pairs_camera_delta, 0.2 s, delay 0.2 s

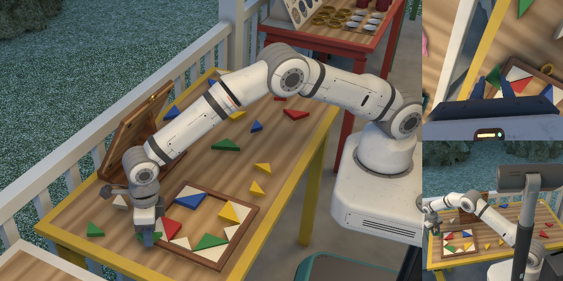R -153 235 1167, 1 80 60, -6 -59 80, 33. Base. Camera 960, -1 -80 -60

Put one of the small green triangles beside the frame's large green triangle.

position x=+20 y=-4 z=+4 rotation rx=+0.3 ry=-13.3 rz=-9.9 grip=-4 | base forward=+0 left=+0 turn_left=+0.0
